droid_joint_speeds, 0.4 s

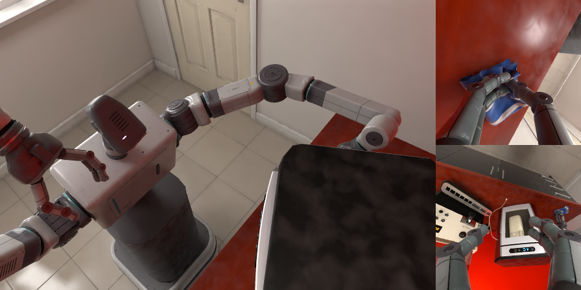R joints 167 45 -63 107 135 -115 -24, 339 -160 1362, 47 17 -87, -34 94 0, 69, tips 0 -44 146, 12 43 146, -12 43 147. L joints 127 57 -111 59 -70 113 -157, 600 462 945, -35 -13 -93, -86 -33 38, 0, tips 0 7 147, 12 -5 148, -12 -6 148. Torso joints 126. Camera 763 -191 1868, -46 42 -78, 75 65 -9

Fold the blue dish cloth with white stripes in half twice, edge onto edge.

[0.00, 0.00, 0.00, 0.00, 0.00, 0.00, 0.00, 0.45, 0.000, 0.000, 0.000, 0.000, 0.000, 0.000, 0.000, 0.000, 0.000, 0.00, 0.00, 0.00, 0.00, 0.00, 0.00, 0.00, 1.00, 0.000, 0.000, 0.000, 0.000, 0.000, 0.000, 0.000, 0.000, 0.000, 0.000]
